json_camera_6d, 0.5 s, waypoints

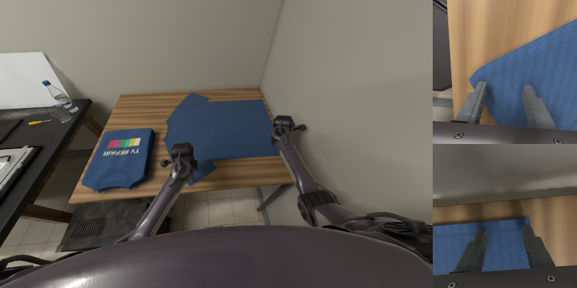R 365 16 801, 34 52 78, 9 81 -58, 44. L -126 150 707, 0 59 81, -9 -81 59, 44. Base. Head -5 54. Camera 691, 0 -58 -81
{"right": {"position": [0.365, 0.016, 0.801], "rotation": [0.936, -0.268, -0.228, 0.091, 0.809, -0.580], "gripper": 0.044}, "left": {"position": [-0.126, 0.150, 0.707], "rotation": [-0.996, 0.072, -0.052, -0.089, -0.806, 0.586], "gripper": 0.044}, "base": [0.000, 0.000, 0.000], "head": [-0.088, 0.943]}

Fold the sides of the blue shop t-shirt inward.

{"right": {"position": [0.371, 0.024, 0.813], "rotation": [0.936, -0.268, -0.228, 0.091, 0.809, -0.580], "gripper": 0.044}, "left": {"position": [-0.126, 0.157, 0.717], "rotation": [-0.996, 0.071, -0.053, -0.089, -0.806, 0.586], "gripper": 0.044}, "base": [0.000, 0.000, 0.000], "head": [-0.087, 0.943]}
